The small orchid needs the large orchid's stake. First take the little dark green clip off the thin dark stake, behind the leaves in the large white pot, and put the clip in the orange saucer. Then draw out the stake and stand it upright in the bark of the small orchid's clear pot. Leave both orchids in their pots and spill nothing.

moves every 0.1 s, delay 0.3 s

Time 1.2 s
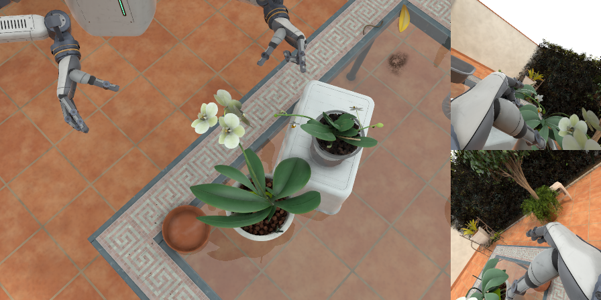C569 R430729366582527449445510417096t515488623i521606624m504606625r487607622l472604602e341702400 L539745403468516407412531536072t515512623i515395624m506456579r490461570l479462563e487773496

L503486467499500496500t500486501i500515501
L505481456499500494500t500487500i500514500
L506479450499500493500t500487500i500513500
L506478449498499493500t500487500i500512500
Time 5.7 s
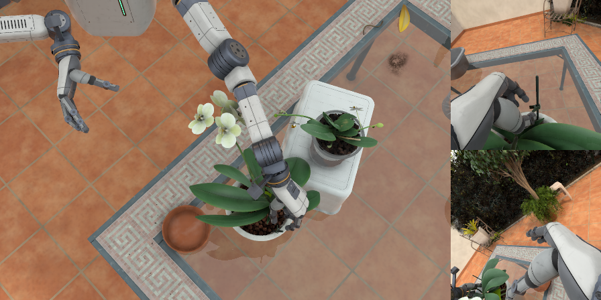C569 R430729366582527449445510417096t515488623i521606624m504606625r487607622l472604602e341702400 L539778307481592465412499548011t516471624i515433625m506457574r490460566l478461559e503734400

L498501500t498507501
Lt498508501
hold
Lt498508501
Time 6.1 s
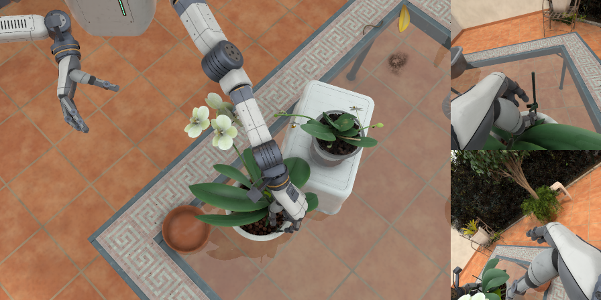C569 R430729366582527449445510417096t515488623i521606624m504606625r487607622l472604602e341702400 L538779306480592466412499548011t516471623i515433625m506457574r490460566l478461560e501732398

Lt498508502
Lt498508502
Lt498508501r499500500
hold
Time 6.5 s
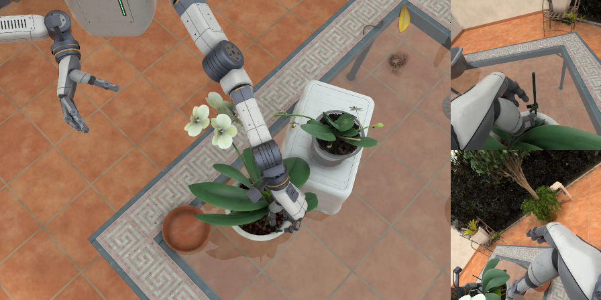C569 R430729366582527449445510417096t515488623i521606624m504606625r487607622l472604602e341702400 L538779306480592466412499548013t516472623i515433625m506457574r490460566l478461560e501733398

Lt497507501
hold
hold
hold
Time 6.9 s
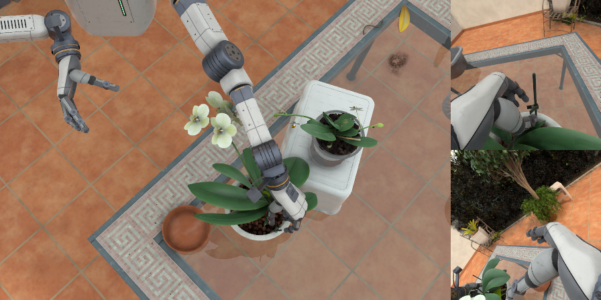C569 R430729366582527449445510417096t515488623i521606624m504606625r487607622l472604602e341702400 L538779306480592466412499548015t516474624i515433625m506457574r490460566l478461560e501733398

Lr501499500
Lt497505500
hold
hold
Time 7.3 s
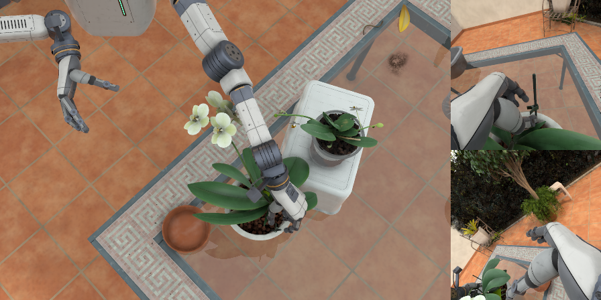C569 R430729366582527449445510417096t515488623i521606624m504606625r487607622l472604602e341702400 L538779306480592466412499548016t515475625i515433625m506457574r489460566l478461560e501733398

hold
Lt498505499r500501499
hold
Lt498504500
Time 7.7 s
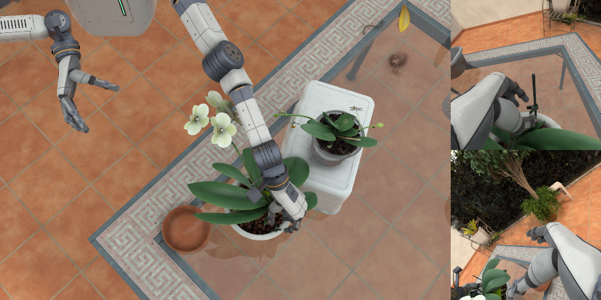C569 R430729366582527449445510417096t515488623i521606624m504606625r487607622l472604602e341702400 L538779306480592466412499548016t515475625i515433625m506457574r490459566l478461560e501733398

hold
hold
hold
Lr500500501
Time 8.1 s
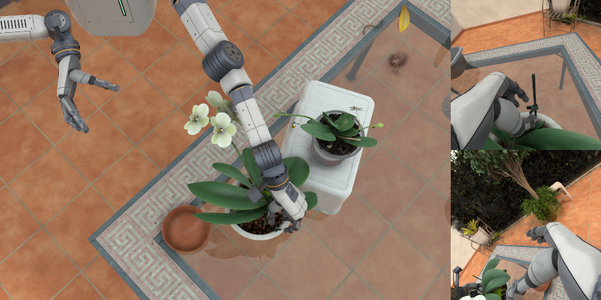C569 R430729366582527449445510417096t515488623i521606624m504606625r487607622l472604602e341702400 L538779306480592466412499548015t515475624i515433625m506457574r490460565l478461560e501733398

hold
hold
Lr499500500
Lt499504501
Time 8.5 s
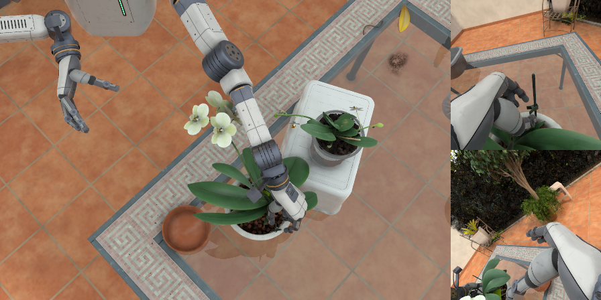C569 R430729366582527449445510417096t515488623i521606624m504606625r487607622l472604602e341702400 L538779306480592466413499548015t515475624i515433625m506457574r490460566l478461560e501733398

hold
hold
hold
Lt498505501
